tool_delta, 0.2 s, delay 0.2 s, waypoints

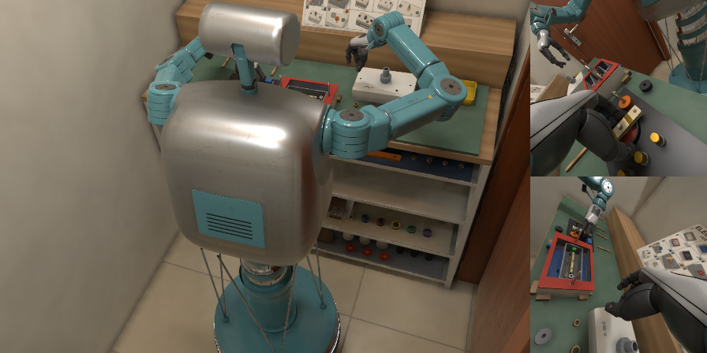R 200 1018 1351, 0 100 0, -48 0 87, 22, tips 23 42 124, 21 97 125, 4 61 125. L -173 1153 1482, 1 100 -1, -88 1 48, 47, tips 15 -16 124, 22 -79 125, 4 -77 125. Base. Camera 1984, -8 74 66, 99 10 0

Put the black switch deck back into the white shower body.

R500500500500500500499t500500499i500500500m501500500 L501501492501500500485t502473494i499517497m501511497 B500500500
